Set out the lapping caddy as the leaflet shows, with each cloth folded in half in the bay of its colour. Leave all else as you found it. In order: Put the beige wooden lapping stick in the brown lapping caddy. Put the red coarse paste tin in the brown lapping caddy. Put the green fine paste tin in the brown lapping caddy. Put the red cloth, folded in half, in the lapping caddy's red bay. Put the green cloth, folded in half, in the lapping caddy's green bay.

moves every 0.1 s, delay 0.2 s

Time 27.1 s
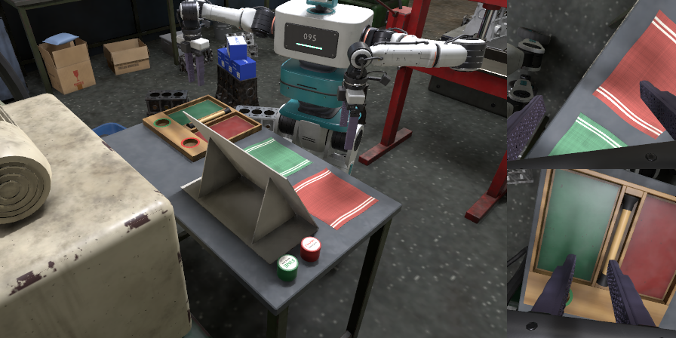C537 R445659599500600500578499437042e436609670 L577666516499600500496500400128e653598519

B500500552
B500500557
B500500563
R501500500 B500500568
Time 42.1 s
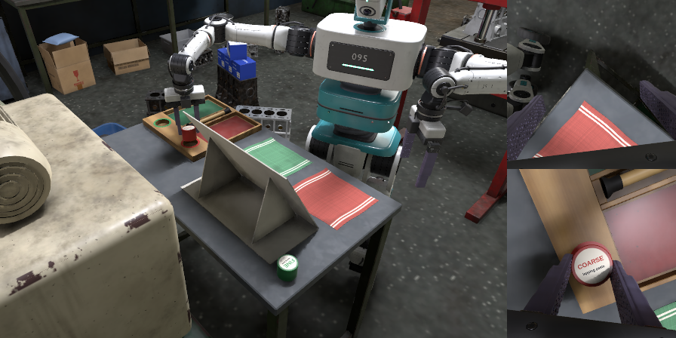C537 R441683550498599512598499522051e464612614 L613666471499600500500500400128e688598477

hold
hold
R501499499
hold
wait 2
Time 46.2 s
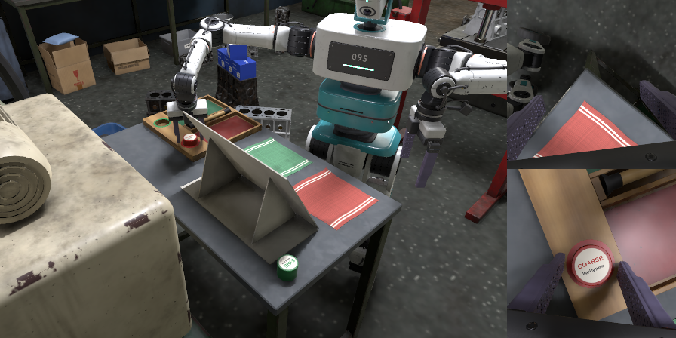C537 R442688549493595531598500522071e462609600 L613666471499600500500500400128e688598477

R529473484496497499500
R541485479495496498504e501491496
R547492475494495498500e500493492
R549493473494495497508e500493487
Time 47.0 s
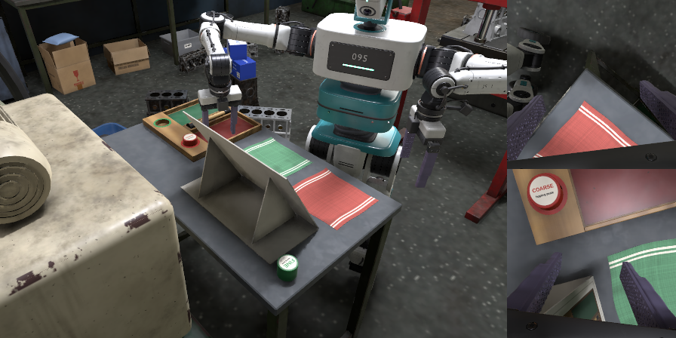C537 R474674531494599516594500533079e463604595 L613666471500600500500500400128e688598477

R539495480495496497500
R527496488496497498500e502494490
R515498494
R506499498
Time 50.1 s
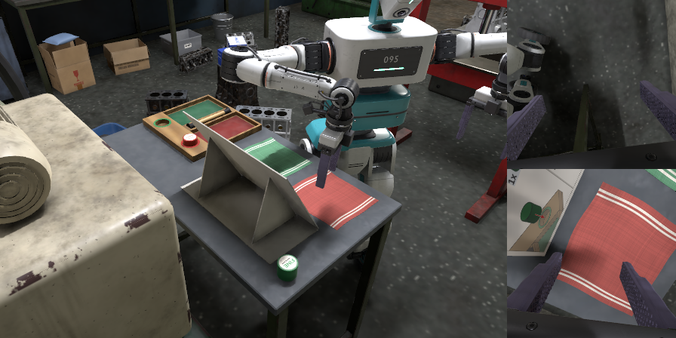C537 R557671467494600503544500590079e493600496 L680666506499600500565500424128e733598559

B500500545
R499500500 B500500535
B500500525
B500500516
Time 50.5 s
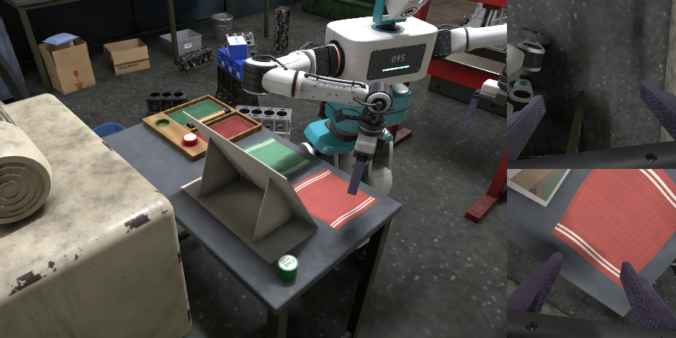C537 R574671463494600502531500595079e506600482 L689666518499600500575500434128e734598578

R499500500 L499500499
hold
hold
hold
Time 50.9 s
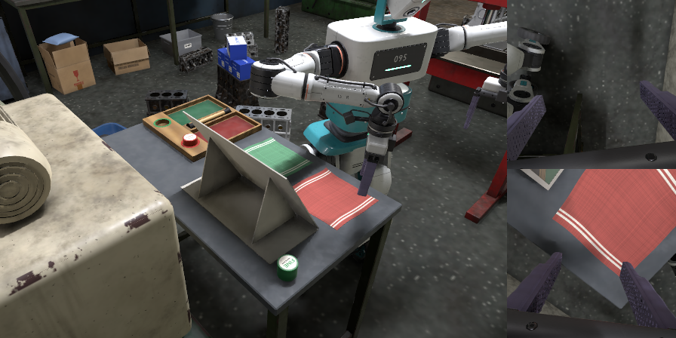C537 R577671462494600502528500596079e508600479 L691666521499600500577500436128e734598582

hold
R493501493500500501500
R484502484501500502500
R474503475501500503500
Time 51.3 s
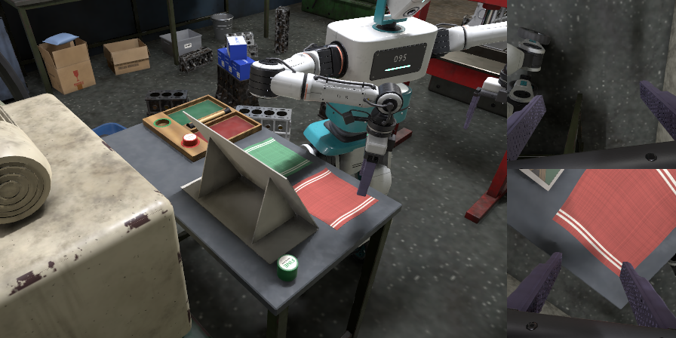C537 R575671461493600502528500596079e507600479 L691666521499600500577500436128e734598581

R466502467501501504500
R463503463501501505500
R463505461501500505500e500501500
R463505459501500505500e504500497
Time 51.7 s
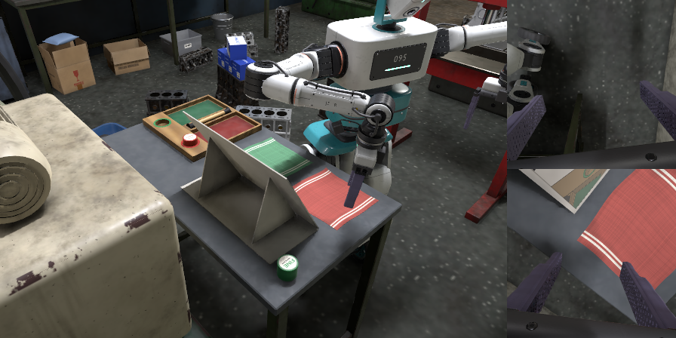C537 R564672449489599504529499596079e505602481 L691666521499600500577500436128e734598581

R463504459501500506500e507500495
R462505461501500506500e509501494
R461505462500500506500e510502493
R460504462500500506500e513503491
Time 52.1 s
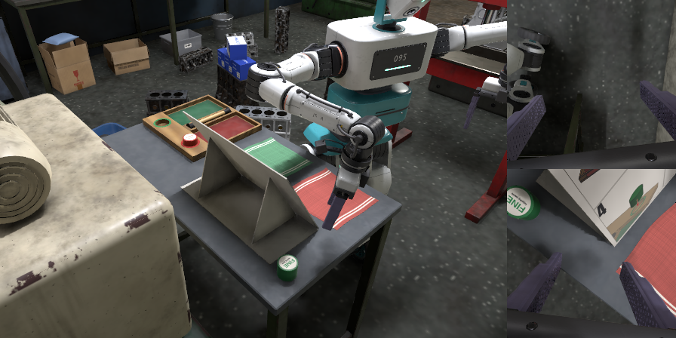C537 R545675429481598507529499596079e507603479 L691666521499600500577500436128e734598582

R461505462501500505500e518504489
R464510465501500505500e522505488
R469514469500500505500e523509488
R481517479
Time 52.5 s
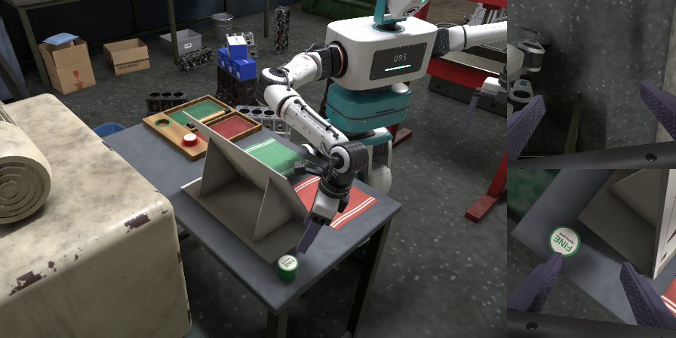C537 R530677414475596510530498595079e513604476 L691666521500600500577500436128e734598582

R493519490
R499512496
R500504499499500501500
hold
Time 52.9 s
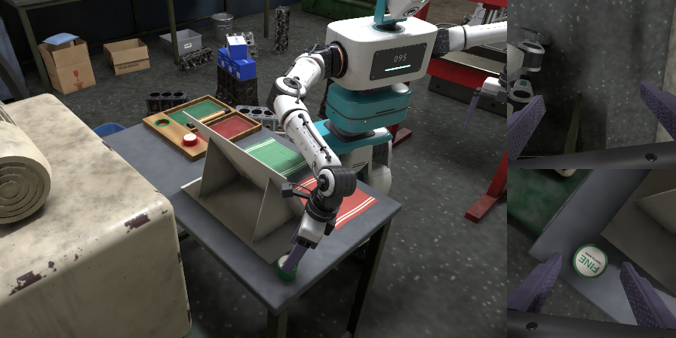C537 R522684407471595511530498595079e520609471 L691666521500600500577500436128e734598582

hold
R499505500
R498511501
R497514501
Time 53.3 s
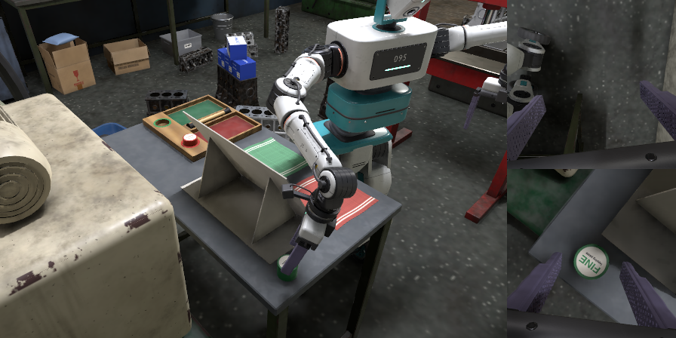C537 R522685407471595510530499595079e520609471 L691666521499600500577500436128e734598582

R498514500
R499513500
R500511500500500500460
R500506500500500500460
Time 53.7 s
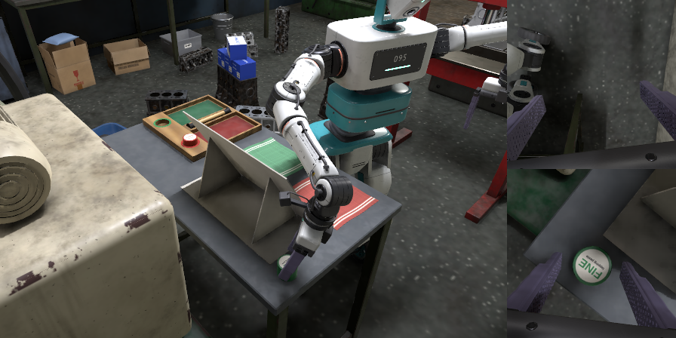C537 R521691407471595510530499595079e520612471 L691666521499600500577500436128e734598581

R501502500500499500460
hold
hold
R500500500500501500476
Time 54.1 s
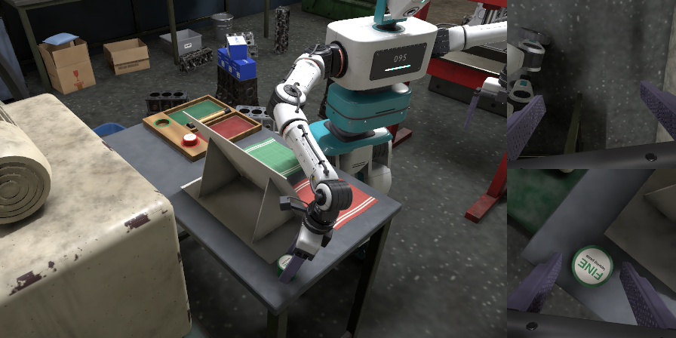C537 R521693407470595510529499596073e520613471 L691666521499600500577500436128e734598581

hold
hold
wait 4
R500490501
R501479501
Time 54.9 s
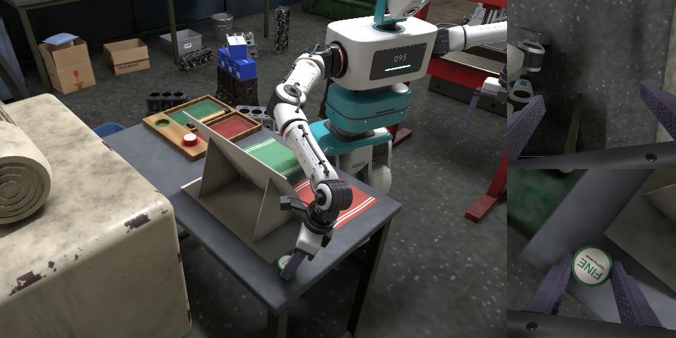C537 R521693407470595510530500595051e520613471 L691666521499600500577500436128e734598581

R502465501
R506458504500500499500e494480505
R519466516499501498500e485480510
R532480529499501497500e479486513
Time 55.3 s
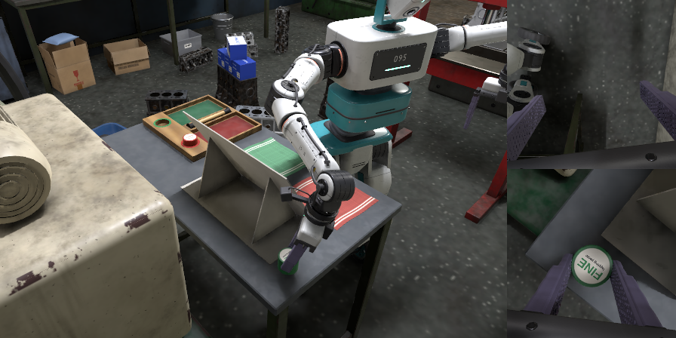C537 R522685408471595510530499595051e519610472 L691666521499600500577500436128e734598581

R538489535499501496500e480493512
R539492537500502495500e485494510
R538495539500502495500
R536496541500501496500
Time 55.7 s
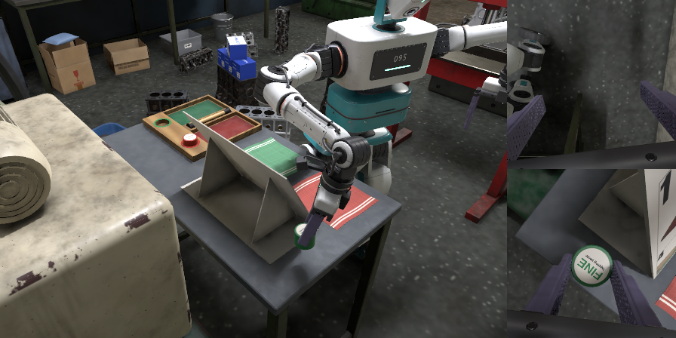C537 R534674418475597507531501595051e511603477 L691666521499600500577500436128e734598581

R533497543500501496500
R531498545500502496500
R530498546500502496500
R530498546500501496500e495498504
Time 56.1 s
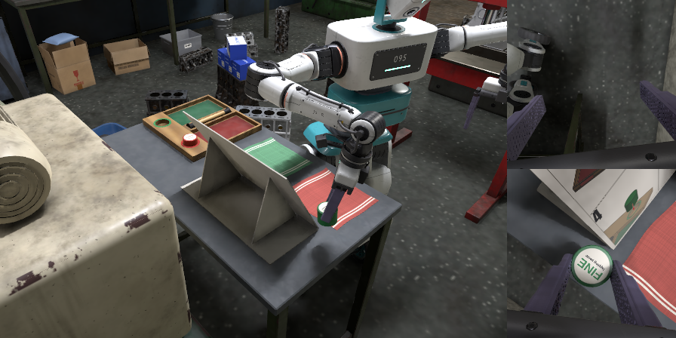C537 R551672439482598506533501595051e504603482 L691666521499600500577500436128e734598581

R530498544500501496500e500496501
R528498541500501497500e504496498
R522499533e505496497
R515499522501500498500e504497498
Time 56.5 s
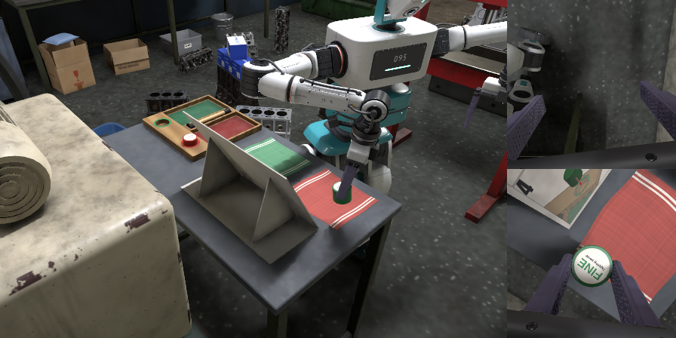C537 R562671457486599504534501594051e502602483 L691666521499600500577500436128e734598581

R508499511
hold
hold
hold
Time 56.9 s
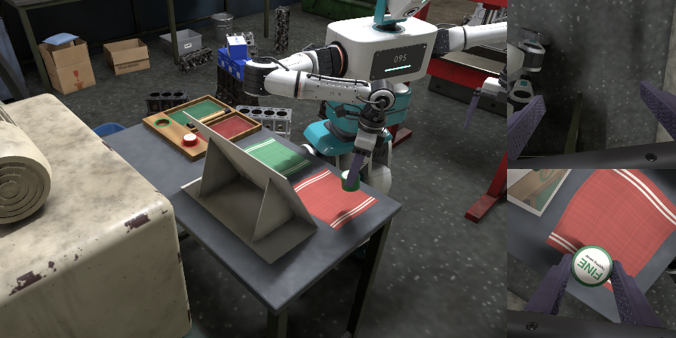C537 R569670467488599504534500594051e504600482 L691666521499600500577500436128e734598581

B500500498
B500500491
R500500500 B500500481
B500500472
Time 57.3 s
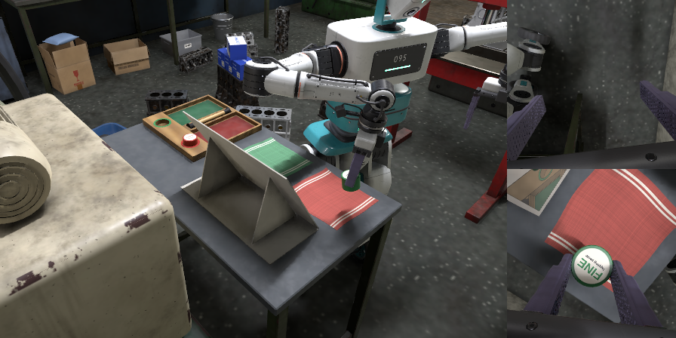C537 R569670467489599505535499594051e503600483 L690666520499600500577500436128e734598580

R499500500500501500500 L499500499 B500500463
B500500455
B500500447
B500500441
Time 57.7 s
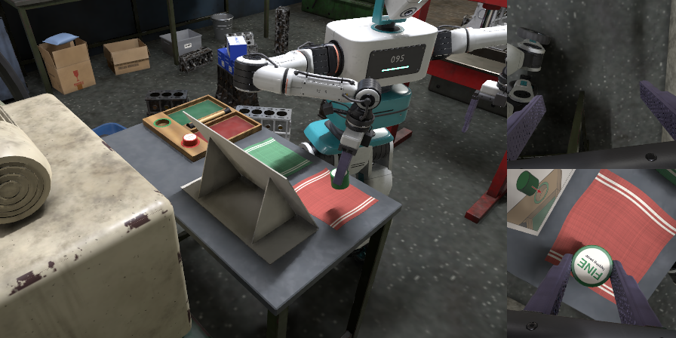C537 R560670470489599506543500590051e496601490 L685666513499600500571500430128e734598570

B500500435
B500500430
R499500501 B500500426
B500500424
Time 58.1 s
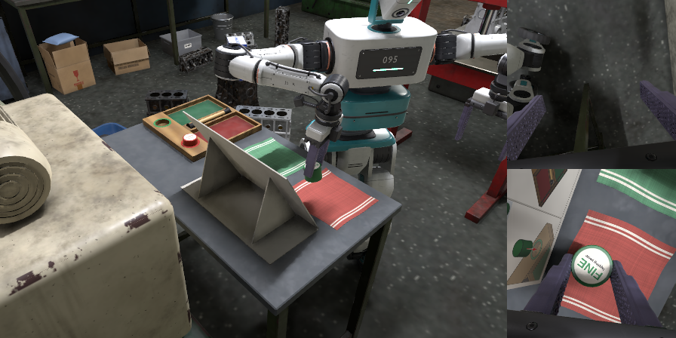C537 R541670479490599508559500581051e482601510 L672666498499600500557500418128e730598545

B500500422
B500500422
R500499500 L499500500 B500500423
B500500426
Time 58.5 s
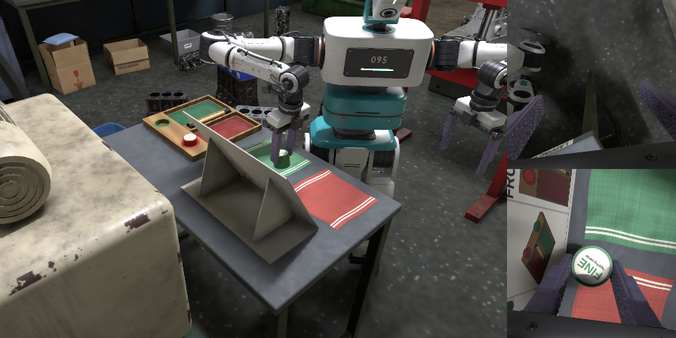C537 R518671496492599510576499565051e469601540 L651666483499600500536500407128e718598515

B500500429
B500500433
L501500500 B500500438
B500500445
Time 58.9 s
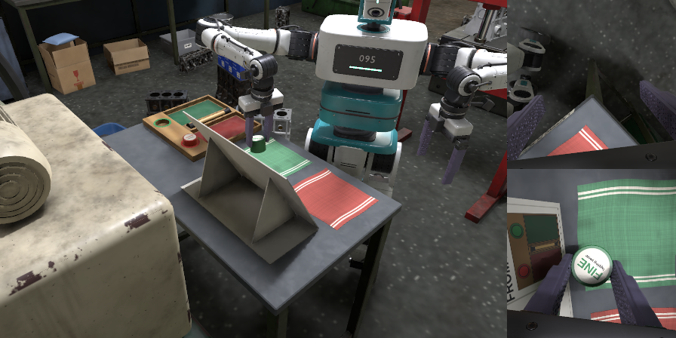C537 R501670517495599511589499545051e463601572 L627666474500600500514500401128e700598489

B500500453
R501499499 B500500461
B500500469
L501500500 B500500478
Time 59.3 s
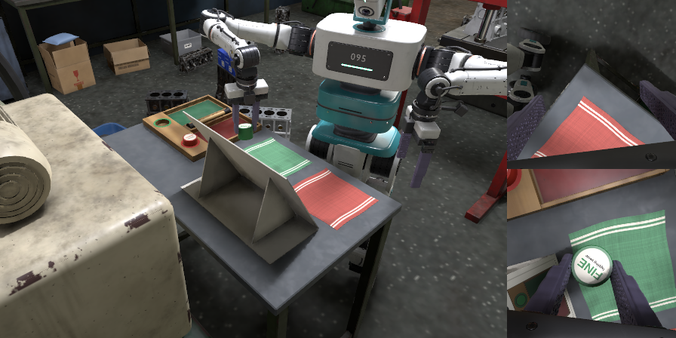C537 R492670535497599512596499529051e464601596 L608666471500600500496500400128e683598473

B500500488
R501500499
hold
hold
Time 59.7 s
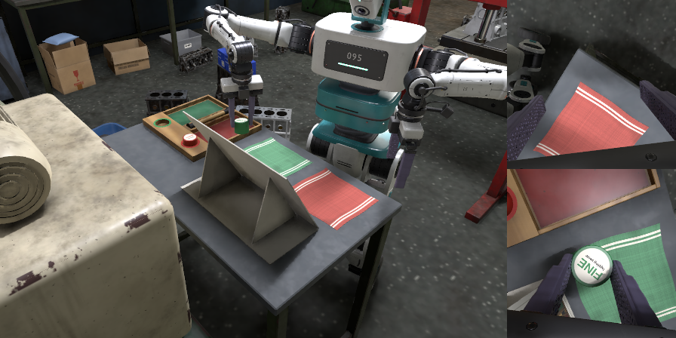C537 R489670543498599512598499522051e466601605 L601666470500600500489500401128e675598467

hold
R492500505
R483501510
R472503516
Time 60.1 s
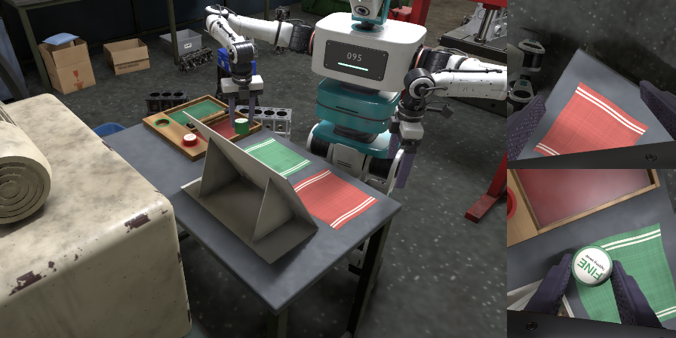C537 R489670542498599512597500522051e466601604 L601666470500600500489500401128e676598467

R463503522
R457502524
R455502524
R456502524
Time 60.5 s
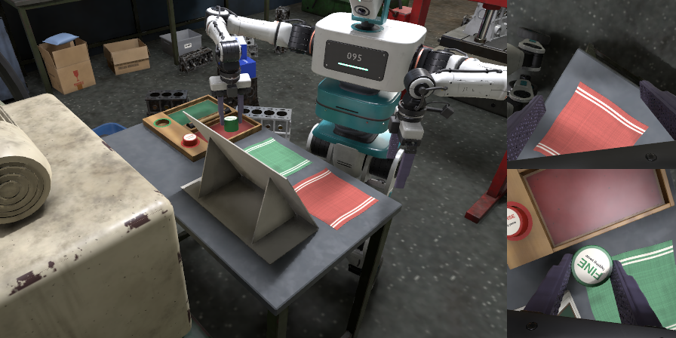C537 R475672550498599512597499522051e467606618 L601666470499600500489500401128e676598467

R457502524
R456502524
R454501525
R455502525
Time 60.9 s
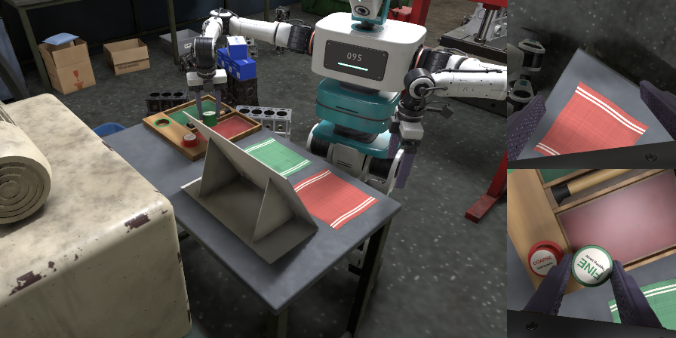C537 R458673560498599512597499522051e468609626 L601666470499600500489500401128e676598467

R456503524
R455503523
R455502523e501497499
R455502524e499496497
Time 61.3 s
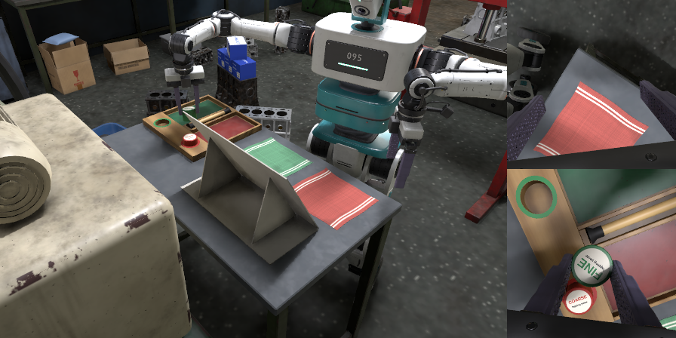C537 R435674572499599512597499522051e470612631 L601666470499600500489500401128e676598467

R455502523499501502500e498497494
R461507520
R470512514
R484516507
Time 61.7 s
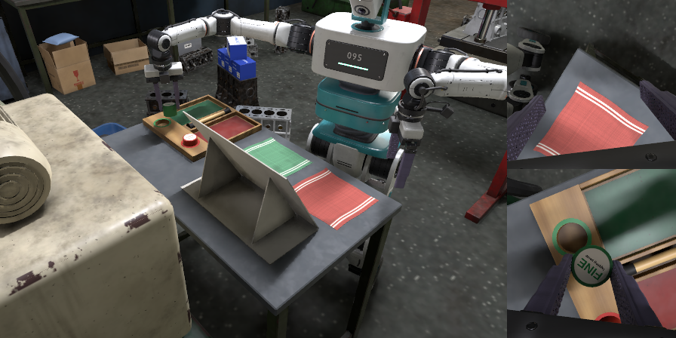C537 R415676583499599511598499521051e469611628 L601666470499600500489500401128e676598467

R495516501
R500510499
hold
hold
